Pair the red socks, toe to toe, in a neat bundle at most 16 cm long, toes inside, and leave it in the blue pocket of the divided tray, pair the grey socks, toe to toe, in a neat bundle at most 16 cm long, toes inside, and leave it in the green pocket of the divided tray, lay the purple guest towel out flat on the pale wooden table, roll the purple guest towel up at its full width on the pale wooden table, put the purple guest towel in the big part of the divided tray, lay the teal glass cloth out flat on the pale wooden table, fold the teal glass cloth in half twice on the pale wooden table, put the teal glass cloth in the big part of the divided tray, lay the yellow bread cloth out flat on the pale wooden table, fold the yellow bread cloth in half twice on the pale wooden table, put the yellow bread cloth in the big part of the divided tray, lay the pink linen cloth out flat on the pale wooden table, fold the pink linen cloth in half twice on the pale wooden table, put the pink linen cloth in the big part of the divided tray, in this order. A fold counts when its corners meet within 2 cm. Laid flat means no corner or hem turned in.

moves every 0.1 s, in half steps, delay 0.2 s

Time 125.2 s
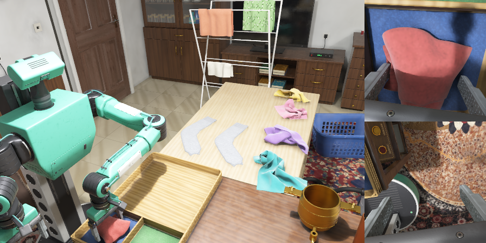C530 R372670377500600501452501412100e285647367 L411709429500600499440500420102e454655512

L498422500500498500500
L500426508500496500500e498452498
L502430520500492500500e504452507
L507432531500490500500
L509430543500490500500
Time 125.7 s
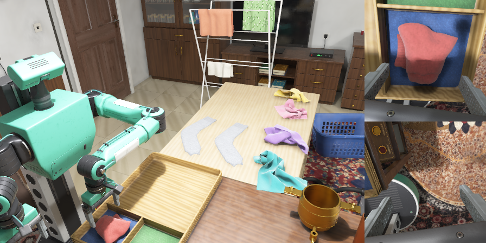C530 R372670377500600501452501412100e285647367 L411690430500600500442500418105e455644512

L507430554500490500500
L505426562502490500500
L503434561502492500500e515450540
L502446549500494500500e510438539
L503466534500496500500e504448530
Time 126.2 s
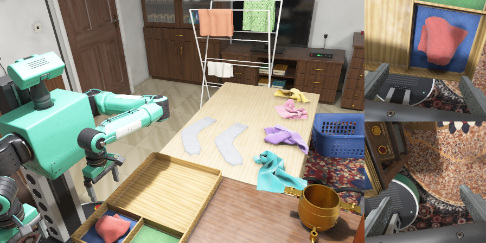C530 R372670377500600501452501412100e285647367 L413672443501600500450500414105e460634522

L501484516e501472512
L499500506502498502500e498492500
hold
L498502502500500500500
B500502500
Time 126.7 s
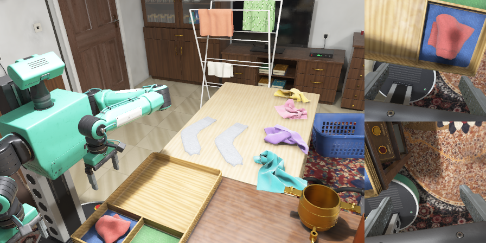C530 R372670377500600501452501412100e285647367 L413667447500600500452501412105e461628526

B500507500
B500515500
B500524501
B500533501
B501541501
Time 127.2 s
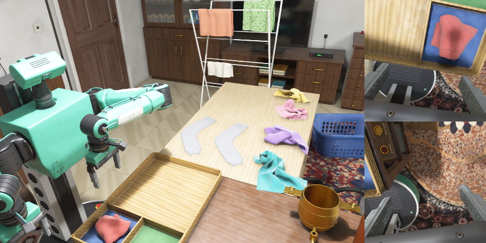C530 R375670382500600501452501412100e288647372 L416667452501600500452501412105e463627531

B501547501
B501553501
B500560501
R500506490500500500500 B501566500
B501569502
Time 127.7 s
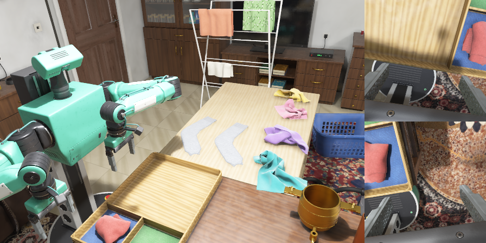C530 R389668407500600499452499412100e301647394 L430667478500600499452499412105e475627552

R483506487 B501570502
B500573502
B500574502
B500575503
B501574502
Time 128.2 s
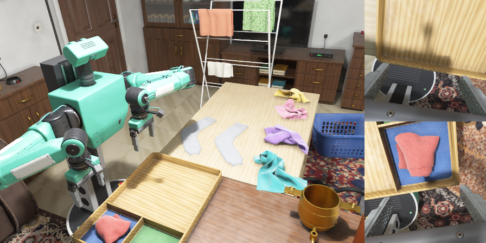C530 R407669437500600500453500412100e317647427 L447667508501600500453500412105e492627583

B501572502
B500568501
B500564502
B500559501
B501552501
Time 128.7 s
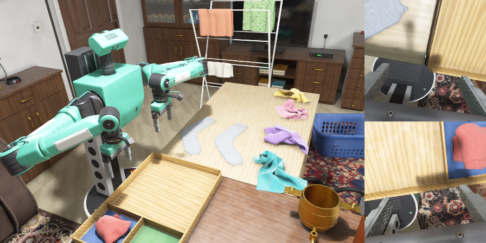C530 R424670469501600500453501412100e337647458 L464667540501600500453501412105e510627616

B501548502
B501542502
B500534500
B500525500
B500515500
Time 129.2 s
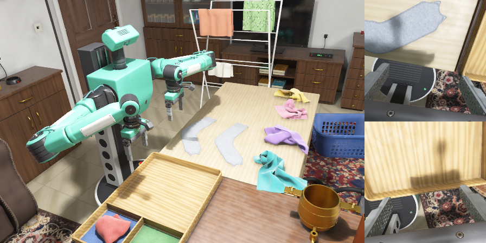C530 R438670491500600500454500411100e351647478 L478667562500600500454500411105e523627640

B500507501
hold
hold
hold
hold
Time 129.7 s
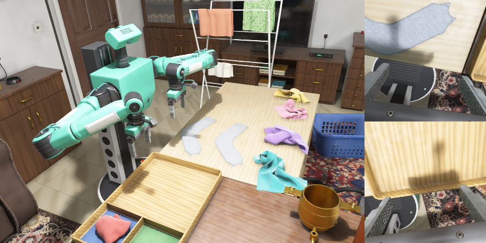C530 R440670493500600500454500411100e353647482 L479667564501600500454500411105e525627644

R507492523500500500497 L509494521500500500496
R515488542500500500490 L514490538500500500490
R527482568500500500494 L523484560
R535480587500500500495 L526482576500502500494
R543478595 L528482584
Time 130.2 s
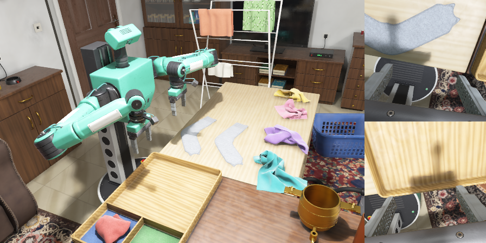C530 R443668501500600500454500411091e359646480 L482666571501600500454500411095e528627650

R545478597500502500493e588478491 L530482584500500500493e522486583
R545476595e591470497 L532480583e519482588
R543474595500500500494e588458502 L532478583500500500494e517490588
R543476595500500500500e590454507 L532480585e511492590
R543476595500500500494e591450513 L532482585500502500493e502476596
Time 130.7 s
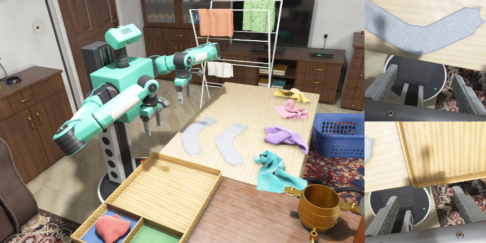C530 R454663525500600500453500412074e381639479 L490661592501600499453500412076e534624672

R541476598e594454519 L530484584e500480594
R540474600502500500495e598456526 L528486582500502500494e499496590
R539476598502502500500e597462532 L530486584
R540478592500502500497e593466535 L534480583502500502497
R530482573e575472533 L527480568
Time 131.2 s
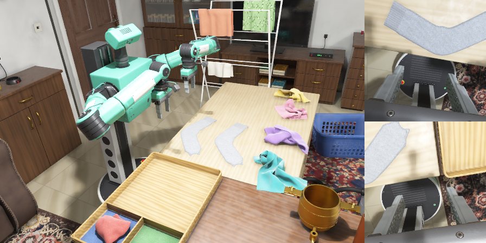C530 R465657549500600500452500412063e405627484 L499658613501600499452499412063e534622697

R518486554 L516486548
R506492527 L505492523
hold
L498498500
R498498498
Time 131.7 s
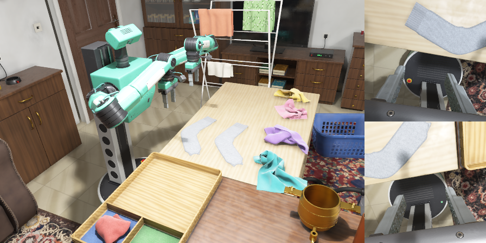C530 R470654561500600499452499412060e417622490 L503655624500600500452500412060e533623708

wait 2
R498498500
R498496500 L498496500
hold
R498498500
hold
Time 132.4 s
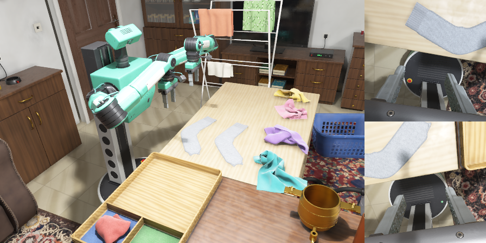C530 R470654561500600500452500412060e417622490 L503654624500600500452500412060e532623708

hold
R519508492500498498503 L515508495500502500503e499494504
R543518481500496498496 L534516489500504500496e495492507
R569528469500494500500 L553528480500506498500e500504502
R586534461500492500491 L564536474500506498491e509522492
R591536458500490500500 L568536473498506500500e512528487
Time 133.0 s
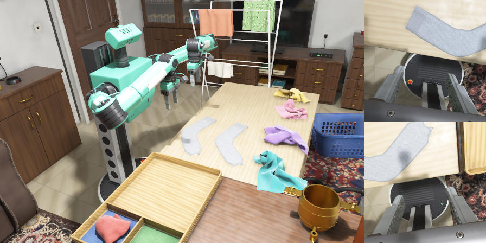C530 R476657558500600500454500411063e420625490 L508657622500600500450500413057e532623709

R587538459500490498488 L568538475498506500497e510530488
R583538460500490498500 L565538478500508498500
R580538461500490498490 L561538481500508498500
R573540460500490498500 L559538481500506498500
R567544461500490498500 L559540479500506498496
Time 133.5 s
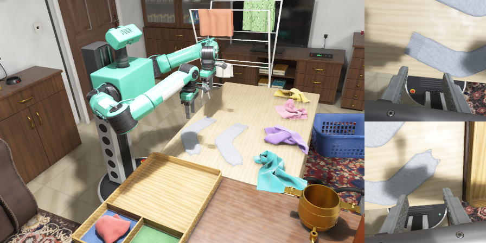C530 R499666548499600500461500408049e428632493 L526667615500600500445500417051e535630706

R566544465500490498500e530518514 L557540480500506498500
R565540468499490496495 L555540480500508498497
R561538471499490496500 L554540482498508498500
R557540471500490498500 L552542483498506500500
R554540474500490498500 L547540482500506500500
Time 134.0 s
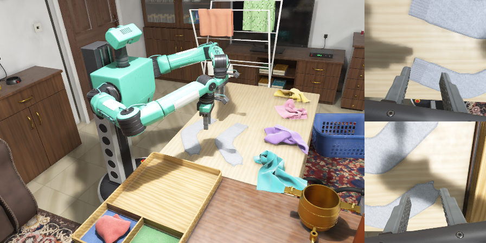C530 R517678538500600501470501405044e436637496 L541678610500600500440500420044e536636702

R550540475500490498496 L541540481500506498495
R544540478498490498500 L535540482500506498500
R541540483498490498497 L532540485500508498500e504516479
R536542486500490498500 L530540487500508498500
R530540485500492498500 L526538488500506498496
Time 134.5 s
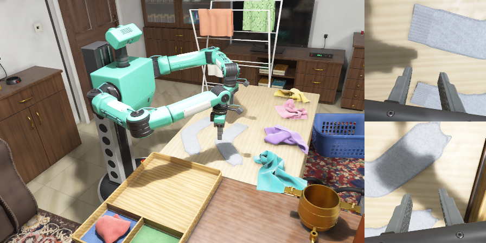C530 R531689531500600500478500402037e443643501 L553689605500600500436500424039e538641696

R526542486500492500500 L522540489500504500500
R522540487500492500500 L519538486498504500500
R522540489500494498500 L520540488
R522538489500494498497 L518540490500502498500
R520536490 L516540490
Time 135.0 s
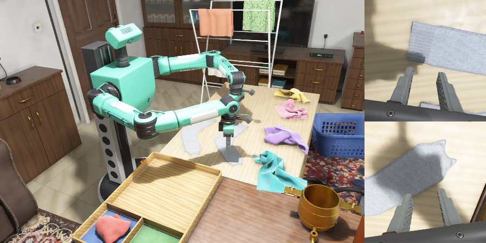C530 R538700528500600501486501401037e448648505 L560700602500600499432499427035e538646692

R516538490500496500500 L514540491500500498503
R512538491500496500500 L513540493e502516481
R509536494500494498500 L511538494500500500496
R503530497 L507530496
R500522498 L503522495
